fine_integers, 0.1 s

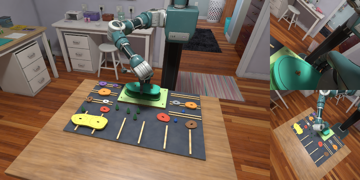R 457 -158 78, -15 1 -99, -99 -3 15, 80, tips 16 -23 117, 22 73 127, 3 71 128, -14 72 123, -29 111 97. Camera 1282 -30 667, -78 -17 -60, -21 98 0
45657,-15765,7798,21778,-21182,-1669,8042,1648,-2326,11734,2186,7288,12670,304,7145,12752,-1359,7216,12253,-2852,11094,9746

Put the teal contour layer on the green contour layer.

45644,-15776,7267,21785,-21190,-1660,6550,1393,-1864,11902,2171,6911,12613,348,6373,12546,-1321,6913,12190,-2843,11090,9748
